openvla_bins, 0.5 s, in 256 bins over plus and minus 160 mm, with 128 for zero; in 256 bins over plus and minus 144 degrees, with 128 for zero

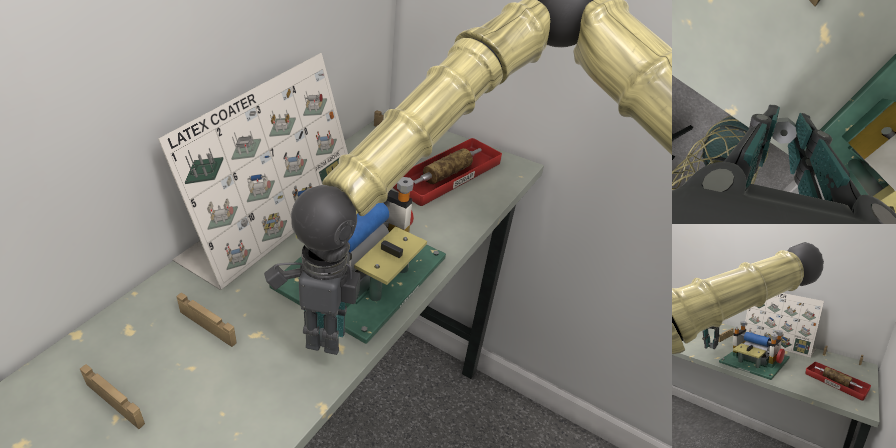R -16 171 934, 0 77 63, 26 -61 75, 24. Base. Camera 792, 0 -77 -63

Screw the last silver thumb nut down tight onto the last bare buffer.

129 79 98 128 92 98 0 128 128 128
